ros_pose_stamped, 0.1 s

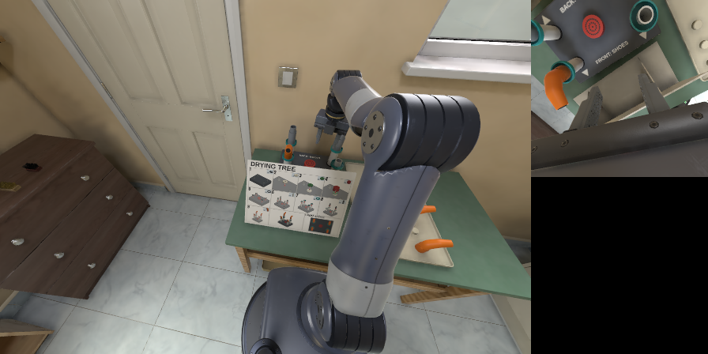R 582 26 327, 8 -2 -100, -32 -95 0, 52. Base. Head 10 51. Camera 17 166 769, 63 11 -77, 17 -99 0
pose: {position: {x: 0.5820, y: 0.0263, z: 0.3269}, orientation: {x: 0.986, y: -0.162, z: 0.040, w: 0.005}}
gripper: {position: 0.0517}
base: {forward: 0.0000, left: 0.0000, turn_left: 0.000}
head: {pan: 0.169, tilt: 0.882}

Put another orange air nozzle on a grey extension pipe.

pose: {position: {x: 0.5593, y: -0.0212, z: 0.3122}, orientation: {x: 0.972, y: -0.226, z: 0.055, w: 0.014}}
base: {forward: 0.0001, left: 0.0000, turn_left: 0.000}
